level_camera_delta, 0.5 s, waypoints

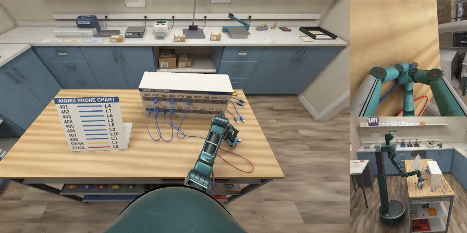R 336 668 403, 75 66 -2, 46 -55 -70, 14, tips 0 -9 153, -9 -5 134, -23 13 153. Base. Head 0 50. Camera 688, 0 77 64, 100 0 0

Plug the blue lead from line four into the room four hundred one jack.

R500499499500500500486t500503498i500500500m521488496 B500500500
